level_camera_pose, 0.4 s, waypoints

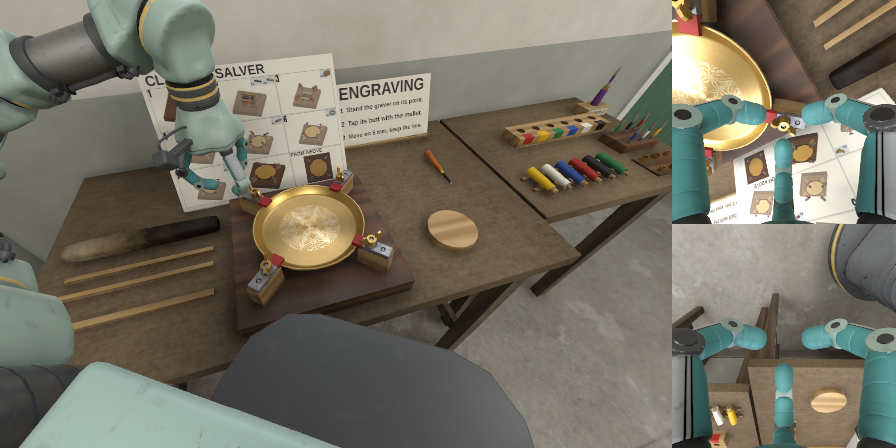R 493 325 120, 0 100 0, -98 0 22, 36, tips 0 -26 132, 23 13 133, -22 13 132. L -185 319 368, 0 100 0, -97 0 -24, 36, tips 0 26 133, 22 -13 133, -22 -13 133. Base. Head 16 49. Camera 1288, 0 75 66, 100 0 0
R623581280500600500402500522036t500500500i500500500m500500500 L454580342500600500403500476036t500500500i500500500m500500500 B500500500 E500500

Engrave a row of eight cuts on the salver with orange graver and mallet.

R623581280500600500402499522036 L454580342500600500403500476068t500519512i521488514m479489514
